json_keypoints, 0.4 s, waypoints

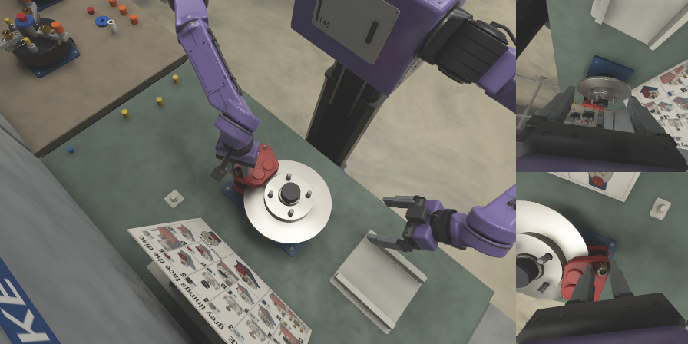R 488 9 150, 0 0 -100, 50 -87 0, 29. L 354 351 199, 16 -62 -77, 97 25 0, 94. Base. Camera 735 280 888, -34 -28 -90, -71 70 5
{"right": {"points": [488.1, 8.5, 270.3, 475.8, 30.0, 150.4, 500.3, -12.9, 150.3]}, "left": {"points": [334.5, 425.6, 290.4, 409.4, 365.3, 198.8, 299.0, 336.7, 198.3]}, "base": [0.0, 0.0, 0.000]}

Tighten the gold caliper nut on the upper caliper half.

{"right": {"points": [488.0, 8.9, 270.4, 475.9, 27.0, 150.4, 499.9, -9.1, 150.4]}, "left": {"points": [334.4, 425.5, 290.4, 409.3, 365.1, 198.8, 299.0, 336.5, 198.3]}}
